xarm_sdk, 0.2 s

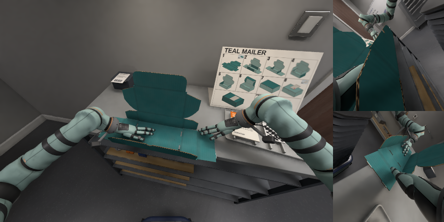R 466 -235 855, 10 -16 -98, 19 97 -14, 25, tips 47 87 62, 22 121 81, 4 129 86. L 476 144 811, 5 -15 -99, -18 97 -15, 28, tips 46 -88 62, 22 -123 77, 4 -133 79. Base. Head 0 31. Camera 207 0 1270, 70 0 -71, 0 -100 0
right.set_servo_cartesian([466.3, -235.2, 854.7, -172.1, 7.3, 169.9])
right.set_gripper_position(266)
right.move_thumb(47.1, 87.4, 62.1)
right.move_index(22.2, 121.4, 80.6)
right.move_middle(3.8, 128.9, 85.7)
left.set_servo_cartesian([476.2, 143.7, 811.5, -171.3, 1.1, -169.5])
left.set_gripper_position(296)
left.move_thumb(46.4, -87.6, 62.2)
left.move_index(22.5, -123.5, 77.3)
left.move_middle(3.6, -133.0, 79.1)
base.move(0.0, 0.0, 0.0)
head.move(-0.1, 31.4)

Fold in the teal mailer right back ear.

right.set_servo_cartesian([486.4, -243.7, 853.4, -171.9, 7.2, 169.9])
right.set_gripper_position(259)
right.move_thumb(47.0, 87.4, 62.1)
right.move_index(22.2, 122.1, 80.3)
right.move_middle(3.9, 128.8, 86.2)
left.set_servo_cartesian([476.8, 143.8, 802.8, -174.2, 1.0, -169.9])
left.set_gripper_position(138)
left.move_thumb(46.5, -87.8, 62.4)
left.move_index(22.5, -114.7, 87.0)
left.move_middle(4.7, -123.7, 90.8)
base.move(-0.2, 0.0, 0.0)
head.move(-0.2, 31.4)
